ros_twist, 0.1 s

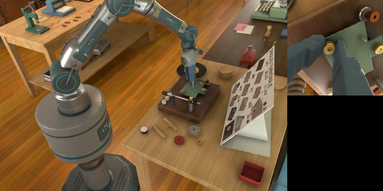R 573 282 71, 13 -20 -97, 52 -82 24, 19. Base. Camera 663 -803 876, -25 73 -63, 97 24 -10

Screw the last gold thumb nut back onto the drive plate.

twist: {linear: {x: -0.024, y: -0.011, z: 0.000}, angular: {x: 0.00, y: 0.00, z: -2.19}}
gripper: {position: 0.013}
cmd_vel: {linear: {x: 0.000, y: 0.000}, angular: {z: 0.00}}
